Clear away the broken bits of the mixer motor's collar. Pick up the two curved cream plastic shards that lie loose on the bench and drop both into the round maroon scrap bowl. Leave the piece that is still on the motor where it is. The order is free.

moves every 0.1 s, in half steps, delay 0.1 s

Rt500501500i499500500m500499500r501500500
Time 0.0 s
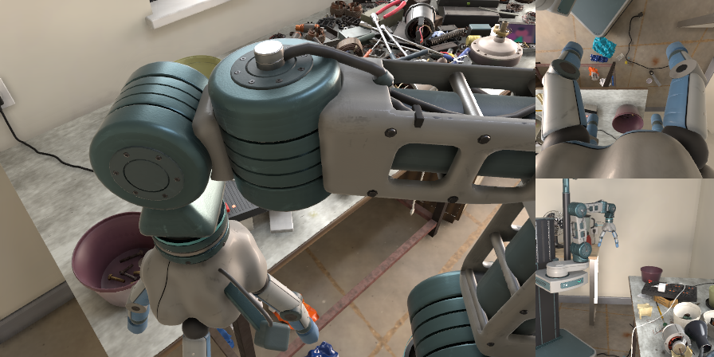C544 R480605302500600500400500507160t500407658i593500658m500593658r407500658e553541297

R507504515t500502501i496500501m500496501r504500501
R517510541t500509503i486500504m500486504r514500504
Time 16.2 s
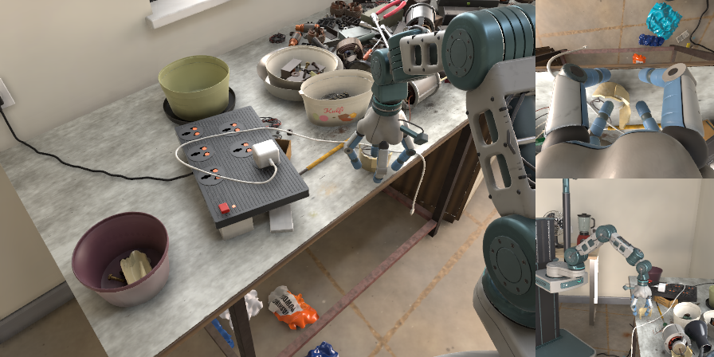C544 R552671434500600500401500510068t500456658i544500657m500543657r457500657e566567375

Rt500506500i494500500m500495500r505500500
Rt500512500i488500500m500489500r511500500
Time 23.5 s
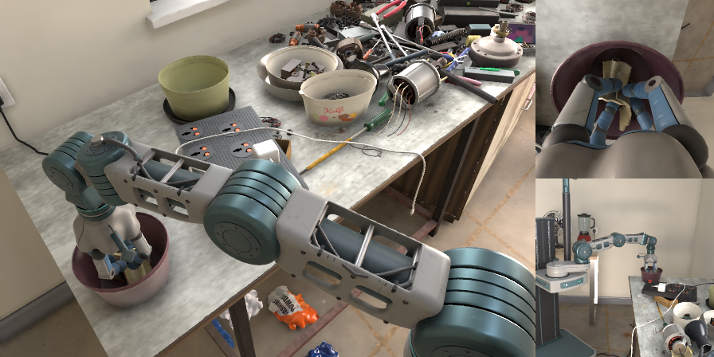C544 R419662362493600503401493510025t500481659i508500652m500525659r478500658e490592331

Rt500483499i523500504m500513499r484500500
Rt500488499i519500503m500506499r490500500
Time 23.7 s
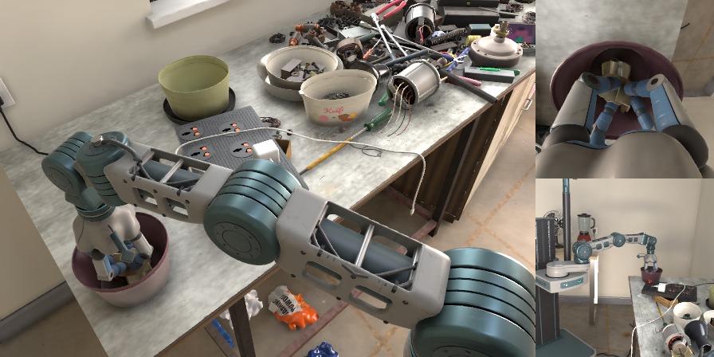C544 R419662362493600503401493510036t500475658i515500654m500531658r473500658e490592331

Rt500495500i511500502r498500500
Ri506500501
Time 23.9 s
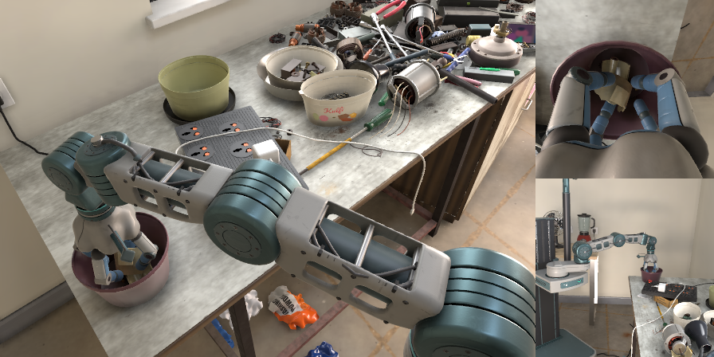C544 R419662362493600503401493510054t500464657i530500656m500538658r463500658e490592331

Rm500499500
Rm500499500
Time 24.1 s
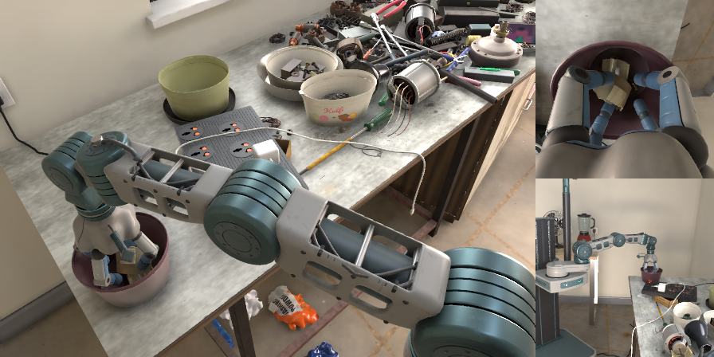C544 R419662362493600503401493510054t500463657i535500657m500537657r463500658e490592331

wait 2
R500468500502500504500
R500434500504500506500
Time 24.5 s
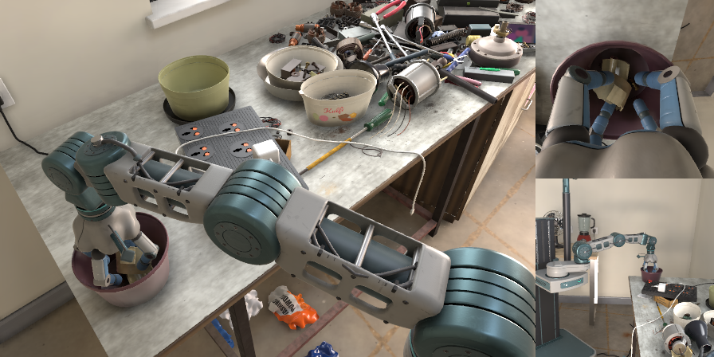C544 R419662362493600503401493510054t500463657i536500657m500536657r463500658e490592331

R504404500505500508500
R504396498505500508500t500494500i507500500m500506500r494500500
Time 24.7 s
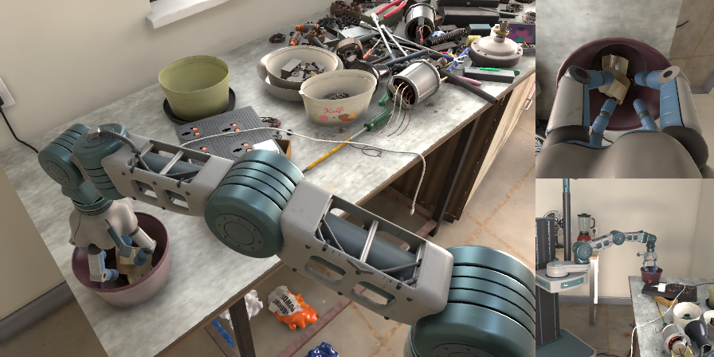C544 R419655362491599505401490510054t500463657i536500657m500536657r463500658e491586330

R502390498505500510500t500482500i519500500m500518500r482500500
R502390496503500508500t500495500i506500500m500505500r495500500
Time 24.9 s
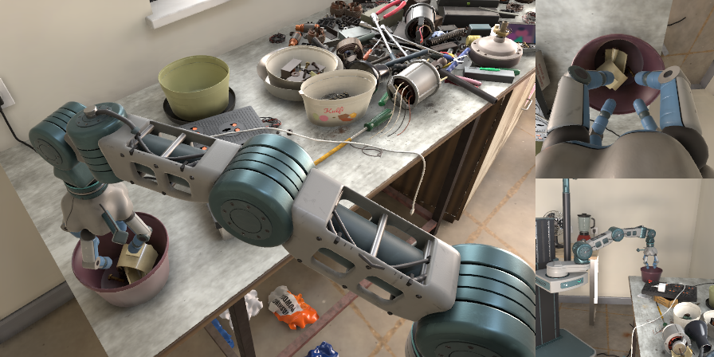C544 R419645362488599506401487510056t500462658i537500657m500538658r462500658e494580329

R500404498503500508500t500490500i512500500m500512500r488500500
R500424500505500508500t500482500i519500500m500519500r481500500
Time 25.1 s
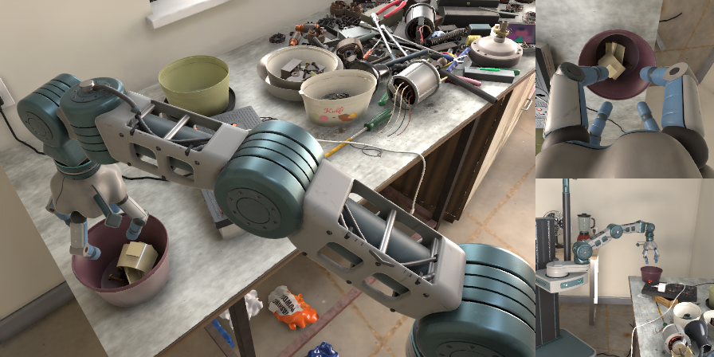C544 R419633362484598508402484510076t500452658i547500658m500547658r453500658e496576328

R500456500t500469500i531500500m500531500r469500500
Rt500465500i536500500m500536500r464500500
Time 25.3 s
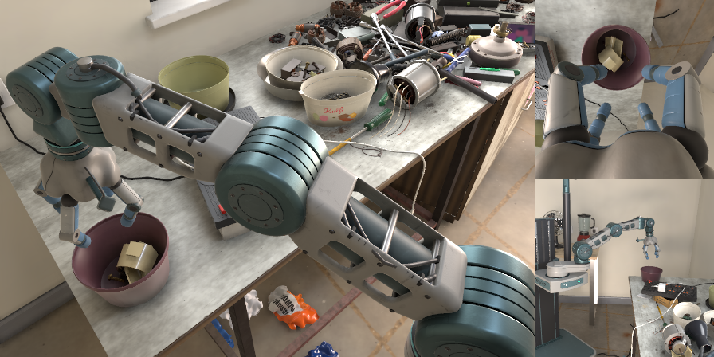C544 R419624362481598509402481509090t500445658i554500658m500554658r446500658e496573327

Rt500475500i525500500
R500500500i517500499m500518499r483500499
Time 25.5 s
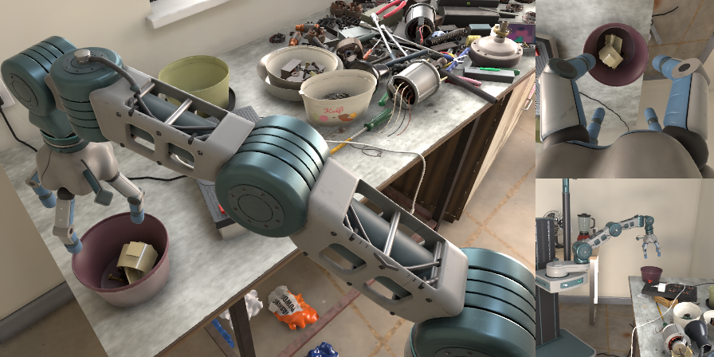C544 R419622362481598510402480509136t500421659i576500659m500576659r424500659e496573326

Rt500495499i508500499m500508499r492500499
hold
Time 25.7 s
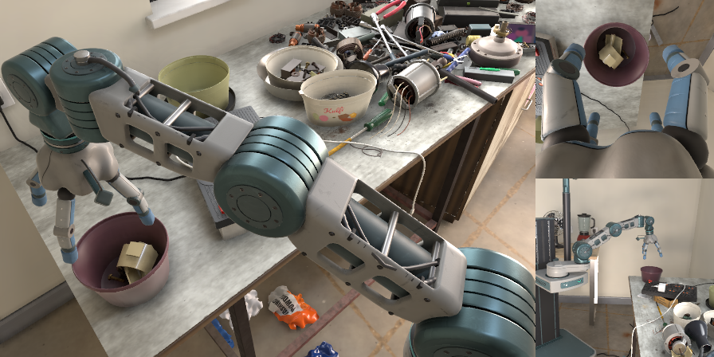C544 R419622362481598510402480509160t500409658i589500658m500590658r410500658e496573326

hold
hold
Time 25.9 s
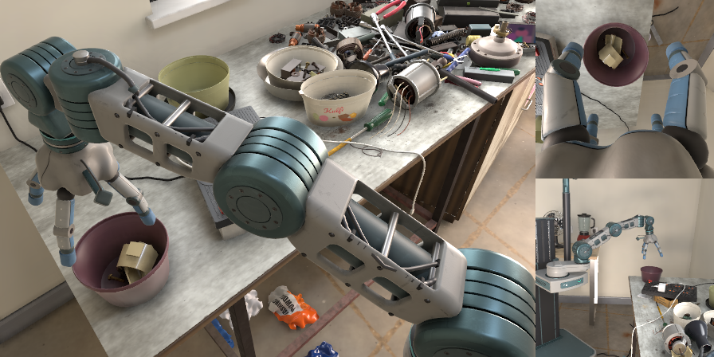C544 R419622362481598510402480509160t500407658i593500658m500593658r407500658e496573326

hold
hold
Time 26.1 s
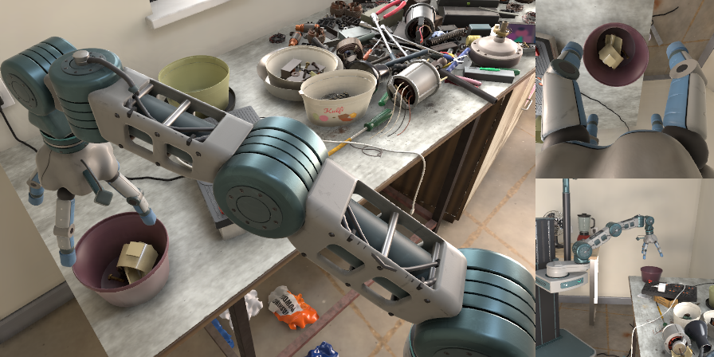C544 R419622362481598510402480509160t500407657i594500657m500593658r406500658e496573326

hold
hold
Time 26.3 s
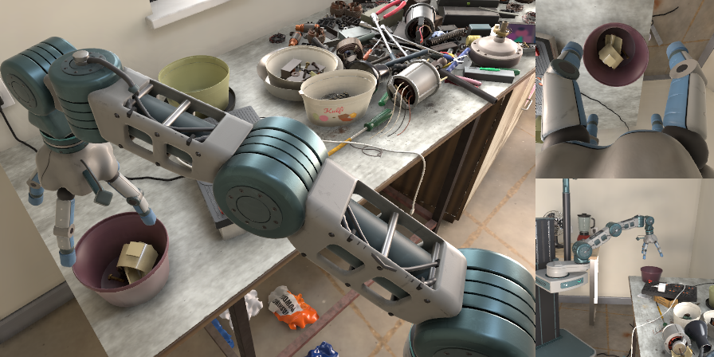C544 R419622362481598510402480509160t500407657i594500657m500593658r406500658e496573326

hold
hold
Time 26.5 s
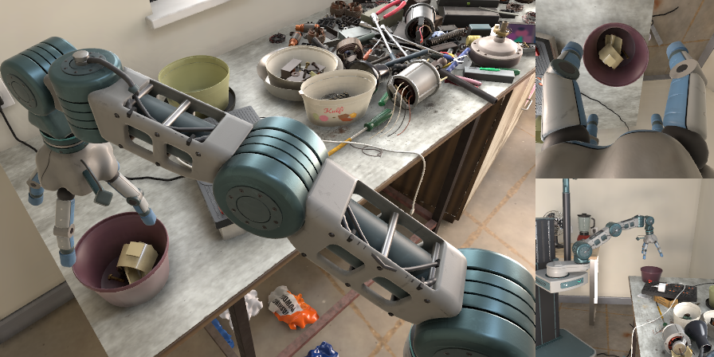C544 R419622362481598510402480509160t500407657i594500657m500593658r406500658e496573326

done
